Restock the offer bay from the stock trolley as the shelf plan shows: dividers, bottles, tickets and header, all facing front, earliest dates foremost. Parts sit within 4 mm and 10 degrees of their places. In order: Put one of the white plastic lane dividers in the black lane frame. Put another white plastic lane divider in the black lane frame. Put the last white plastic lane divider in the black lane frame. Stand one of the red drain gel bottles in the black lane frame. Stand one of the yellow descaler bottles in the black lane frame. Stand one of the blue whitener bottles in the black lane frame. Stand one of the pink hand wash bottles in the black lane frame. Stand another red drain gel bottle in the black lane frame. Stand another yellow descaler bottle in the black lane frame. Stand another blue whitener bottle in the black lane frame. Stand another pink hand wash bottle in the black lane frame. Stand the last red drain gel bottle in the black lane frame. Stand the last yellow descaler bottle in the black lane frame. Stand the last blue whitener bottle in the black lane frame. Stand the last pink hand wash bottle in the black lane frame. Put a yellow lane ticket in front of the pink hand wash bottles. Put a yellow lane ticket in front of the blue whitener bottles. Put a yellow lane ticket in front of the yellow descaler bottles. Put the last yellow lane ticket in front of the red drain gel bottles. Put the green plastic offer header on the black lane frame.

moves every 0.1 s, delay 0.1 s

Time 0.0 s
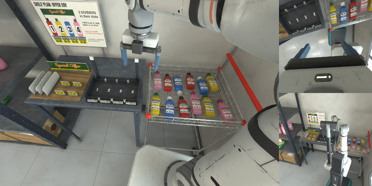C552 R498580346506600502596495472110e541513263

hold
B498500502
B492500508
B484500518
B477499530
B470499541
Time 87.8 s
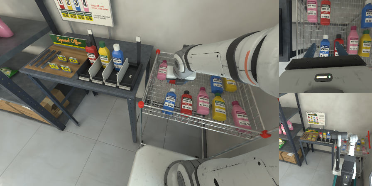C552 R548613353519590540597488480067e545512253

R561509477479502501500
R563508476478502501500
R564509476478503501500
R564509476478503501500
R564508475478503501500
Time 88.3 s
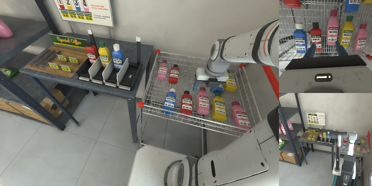C552 R583618340515599500597485482067e550513267

R563507476478503501500
R563506477478503500500
R563507478480503500500
R560508479484502500500
R553511482489501500500
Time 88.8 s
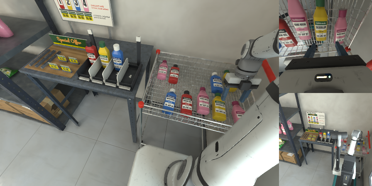C552 R614621329511594468597483482067e566519284

R544513486493501499500
R530518491
R517520495
R507517498
R503512499
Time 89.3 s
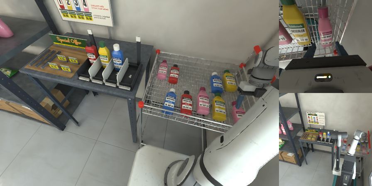C552 R625629326511593464597482482067e576524290

hold
hold
R500500500
hold
R500501500
R501505501
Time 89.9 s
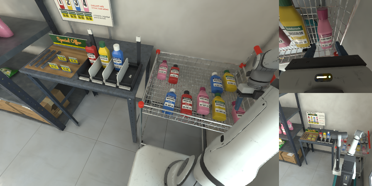C552 R626631326511592464597481482067e576525291

R502511501500499500500
R504521501
R504529500
R504531500
R503526500
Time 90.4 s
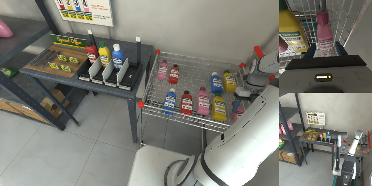C552 R627643326511592463597481483067e581529296

R502518500
R501511500
R501505500
hold
hold
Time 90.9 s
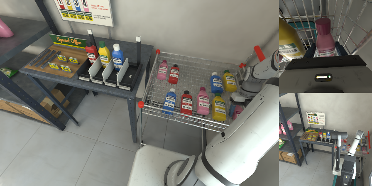C552 R628648326512592464597481483067e584531298

R500500499500500500481
hold
R500500500
hold
hold
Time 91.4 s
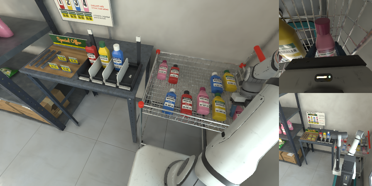C552 R628648326512592464597481483059e584531298

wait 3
R499493500
R498484500
R495470501
R491460503501500500500
R479455509504500500500
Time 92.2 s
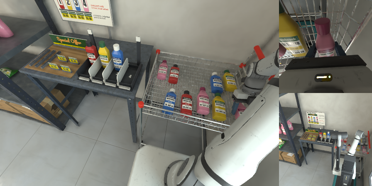C552 R626638326512593464597481483059e579527294

R465457515508500499500
R452465520513500499500
R446473523517500498500
R443478525520501498500
R442479527521501498500
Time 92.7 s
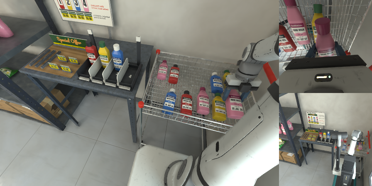C552 R602621337515598488596482478059e559516278

R442479528522501498500
R442480528522501497500
R442480527521501497500
R442480528521501497500
R444480527521501497500
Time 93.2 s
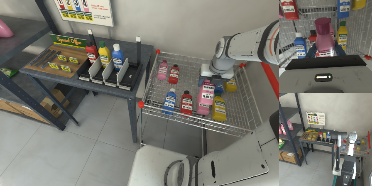C552 R570610352523593529594486470059e546512258

R447480525521501497500
R451481523519501497500
R456482521516501497500
R460484519515501497500
R462485518514501498500
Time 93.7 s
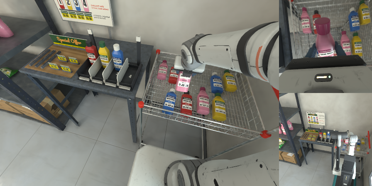C552 R548602362529580552593490464059e545512250

R463486517514501497500
R463486517513501497500
R461484518514501497500
R458483519516502496500
R452483522518502495500
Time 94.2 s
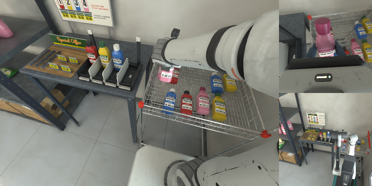C552 R526594373536560572591494459059e545512256

R447482525519502495500
R445484527518502495500
R445488527516502495500
R449493526512501497500
R455497523507500498500
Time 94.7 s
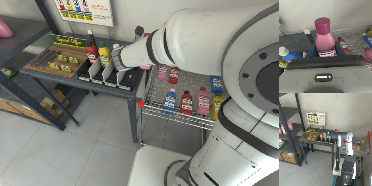C552 R501589385543537583589498455059e530515274

R464499518504500499500
R471501514
R481501510
R489500506
R495499503
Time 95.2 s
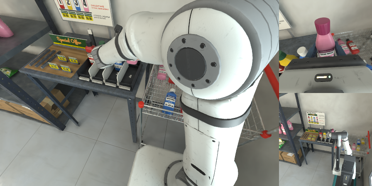C552 R487589393543534584589499455059e521520283

hold
hold
R501499499
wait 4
R501498499
hold
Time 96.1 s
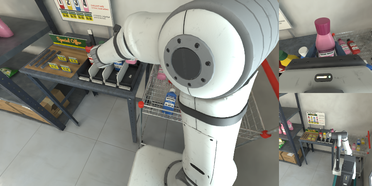C552 R487589393543534584589499455059e521520283

hold
hold
R500506501
R500514502500499500500
R500525504501498499500
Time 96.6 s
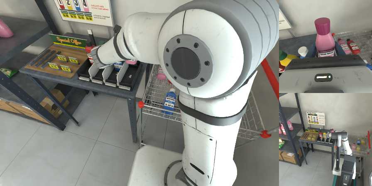C552 R487592393543534584589499455059e520520284

R501532504
R501533504500499500500
R501528503
R501520502
R500513501
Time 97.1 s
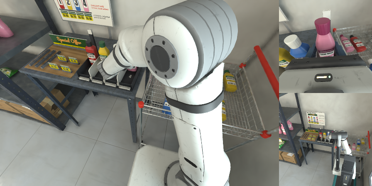C552 R487607395541533585590499457059e515524291

R500509500
R500506500
R500504500
R500503500500500500515
R500501499500500500510
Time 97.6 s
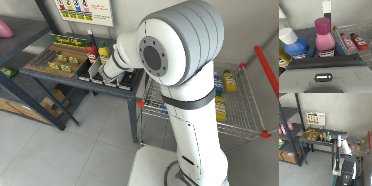C552 R487610396541533585590499457059e514525293

hold
hold
R500501500
hold
hold
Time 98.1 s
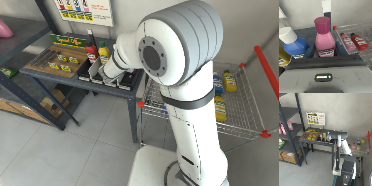C552 R487611395541533585590498457069e513525293

hold
R498497493
R495494486
R491490477
R490488472
R500488465496500502500
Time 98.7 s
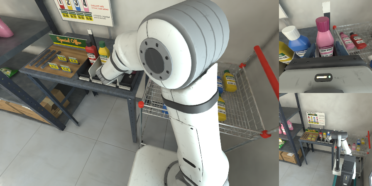C552 R485608388541533585590499457069e514523287

R514489462491500504503
R532495467483499507500
R542503476477498508500
R545507483476498509495
R541509485477498509500
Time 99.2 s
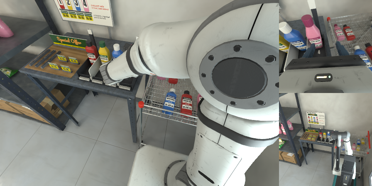C552 R497605373535558574591497459072e533514271

R535509486479498508500
R532509488481499507500
R530509488482499506500
R530509489482499506500
R531509488481498506500
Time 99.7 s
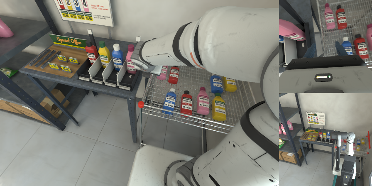C552 R515609366523584550593496463067e541513264

R533511487480498506500
R537512485478498507500
R541513484476498508500
R543513483474497508500
R545514482472497508500
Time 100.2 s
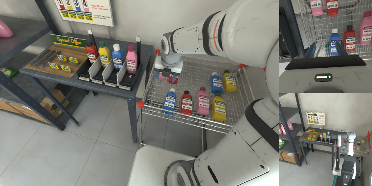C552 R537615358508599510595495469067e544514272

R546513481472497508500
R547513482473498507500
R545515483478498505500
R540519486484498503500
R527522490491499501500
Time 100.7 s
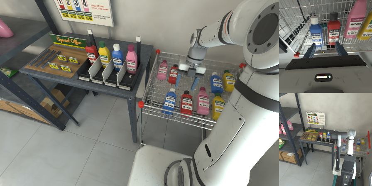C552 R558621350496596472597496474067e553520291

R514522494
R505518498
R502513499
R501507500
hold
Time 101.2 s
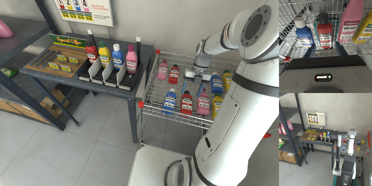C552 R564631348496594466597495475067e555522297

R500500500500500500500
hold
hold
hold
R501504501
R501511502
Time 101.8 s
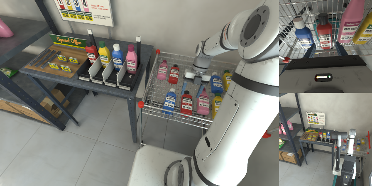C552 R564631348496594467597495475067e555522297

R500522502
R499529501
R499530501
R500526500
R500519499
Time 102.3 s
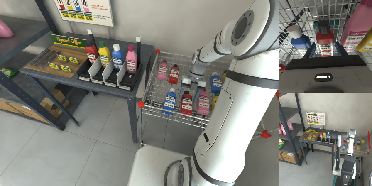C552 R564646349496594466597495475067e557527305

R500511500
R500504500
R500501500
R500500500500499500481
hold
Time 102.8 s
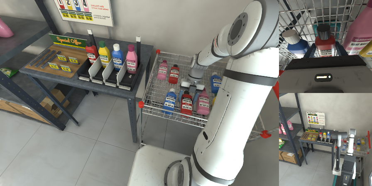C552 R564648349496594466597495476067e558528307

R500500500500500500500
hold
hold
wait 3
R500492499
R500482499
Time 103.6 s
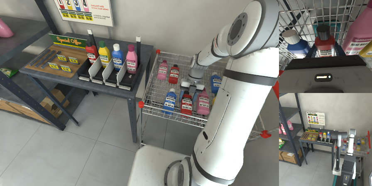C552 R564648349496594466597495476058e557528306

R499467500
R496456502501500500500
R483449506505500499500
R469448510509500497500
R457453514514500496500
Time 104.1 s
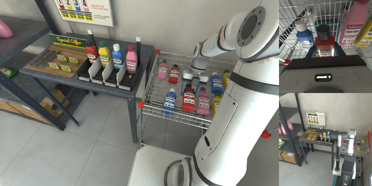C552 R557625351498596473597495475058e551520292

R450459518518500495500
R447462519521500495500
R446462520522500495500
R446462519522500495500
R445462519521500495500
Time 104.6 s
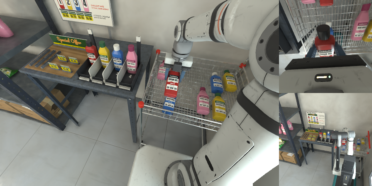C552 R533607359508600506596494473058e543514271

R443465520521500495500
R441468522522500495500
R439474522522500495500
R438480522522500495500
R437488523522500495500
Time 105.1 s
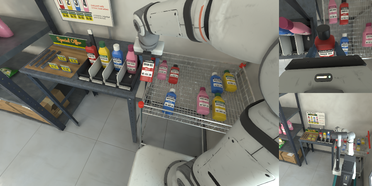C552 R503592370518589542595495471058e538513268

R436493524522500495500
R435496523522500494500
R434496523522500494500
R434496523522500494500
R434495524522499494500
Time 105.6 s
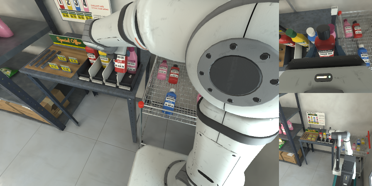C552 R470589381527564572595497468058e519519280

R434496523521499494500
R435497523519500495500
R441499521514500496500
R448501520509499497500
R459502518
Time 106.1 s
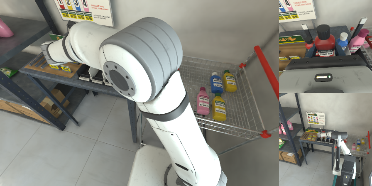C552 R437588393531537588594498467058e495534291

R468503515
R479503511501500500500
R487502507
hold
hold
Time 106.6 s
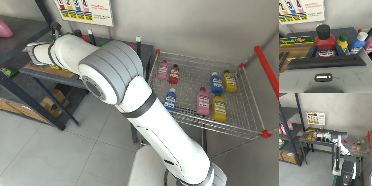C552 R424589399531534589595499467058e486543296

hold
R500499500
R500500500
R500505500
R501513501501500500500
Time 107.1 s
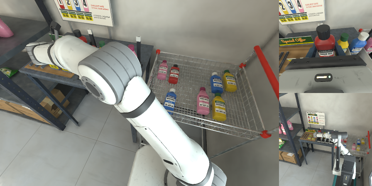C552 R424590399531534589595499467058e486543296

R501524503
R501532504
R501533504
R501528503
R501520502
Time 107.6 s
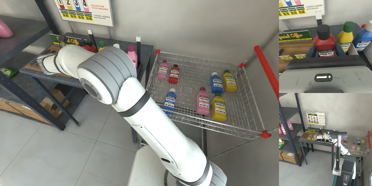C552 R425605401531533589595499467058e483547299

R501514500
R501509500
R500506500
R500503500
R500502500500500500514
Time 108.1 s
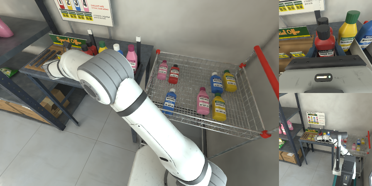C552 R425610401531533589595499467058e482549300

R500502499
hold
hold
hold
hold
R499497494
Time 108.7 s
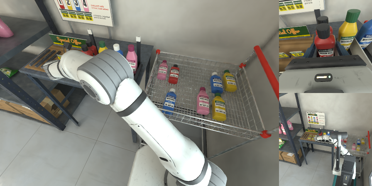C552 R425610401531533589595499467072e482549300

R497494487
R494490477
R494489471
R503487464
R518488462498500501495
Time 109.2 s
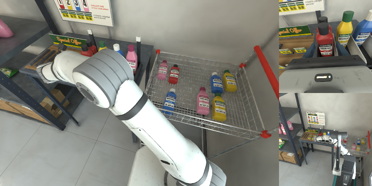C552 R423606391531533589595499468072e483543293

R538492466495500502500
R555498474491501502500
R563502479487501503500
R564503480484501504500
R564503480483501505500
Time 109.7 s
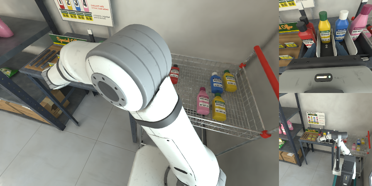C552 R446604375529546584595498468067e505525282

R564503480482501505500
R564503480482501505500
R563503479482501505500
R563504480482501505500
R563505480482501505500
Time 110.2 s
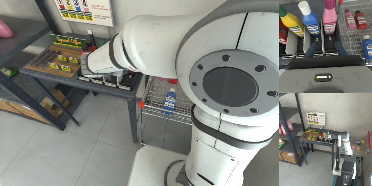C552 R482605364524574563595497468067e531515270

R563505481483501505500
R563506482483501504500
R562507485483501504500
R561508488483501504500
R562509490483501505500
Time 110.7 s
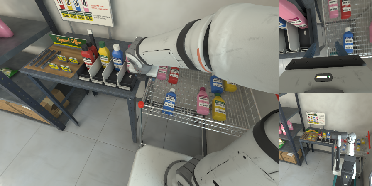C552 R511608356517590540595496468067e544512258

R563511490483501505500
R564511491482500504500
R565511491482500504500
R565511491482501504500
R566510491483501505500
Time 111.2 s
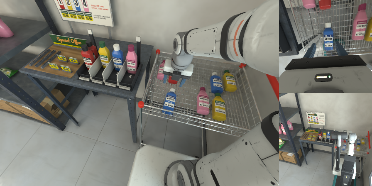C552 R544613351508599511595496469067e546513265

R566510491483501504500
R566510491482501504500
R565510491482500504500
R565510491483500504500
R564510491486500503500
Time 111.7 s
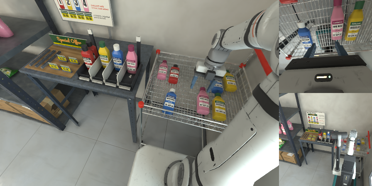C552 R578617346498598481595496469067e558518284

R561511492489500502500
R553513493492500501500
R544516495495500500500
R529519497
R515520498499500499500
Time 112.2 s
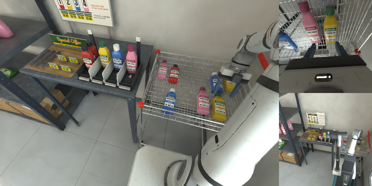C552 R604624343493594467595496469067e572525295

R505517499
R502512499
R501506500
R500502500
hold
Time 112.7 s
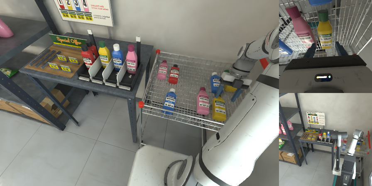C552 R607630342494594467595495469067e574527298

hold
R500505500
R501511500
R501521500
R501529501
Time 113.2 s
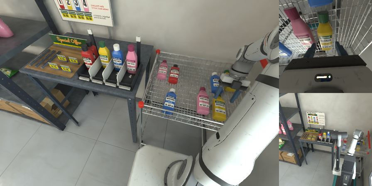C552 R607635342494594467595495470067e575528300

R500531500
R500527500
R500518500
R500511500
R500505500
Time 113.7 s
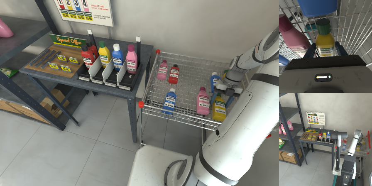C552 R607647343494594467595495470067e578532305

hold
R500500500
R500500500500500500481
hold
hold
